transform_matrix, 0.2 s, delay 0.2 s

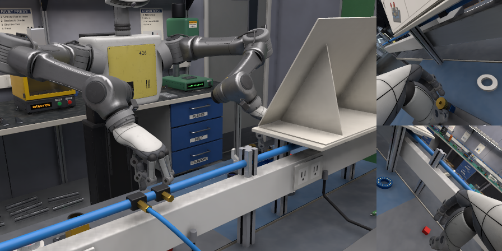R 793 -355 142, 0 0 -100, 95 32 0, 32, tips 15 26 134, 26 75 136, 7 75 136, -11 43 71. L 714 146 89, 1 -2 -100, -59 -80 1, 29, tips 15 -28 134, 26 -73 135, 7 -73 135, -11 -44 71. Camera 1451 -762 501, -76 59 -27, 62 79 -2
right matrix: -0.324 0.946 0.000 0.793 0.946 0.324 0.002 -0.355 0.002 0.000 -1.000 0.142; gripper: 0.032; thumb: 0.015 0.026 0.134; index: 0.026 0.075 0.136; middle: 0.007 0.075 0.136; ring: -0.011 0.043 0.071
left matrix: 0.805 -0.593 0.007 0.714 -0.593 -0.805 -0.020 0.146 0.017 0.012 -1.000 0.089; gripper: 0.029; thumb: 0.015 -0.028 0.134; index: 0.026 -0.073 0.135; middle: 0.007 -0.073 0.135; ring: -0.011 -0.044 0.071

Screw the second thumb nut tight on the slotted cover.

right matrix: -0.324 0.946 -0.001 0.793 0.946 0.324 0.003 -0.355 0.003 0.000 -1.000 0.141; gripper: 0.033
left matrix: 0.929 -0.371 -0.003 0.713 -0.371 -0.929 0.000 0.145 -0.003 0.002 -1.000 0.088; thumb: 0.014 -0.028 0.134; index: 0.026 -0.073 0.136; middle: 0.007 -0.072 0.135
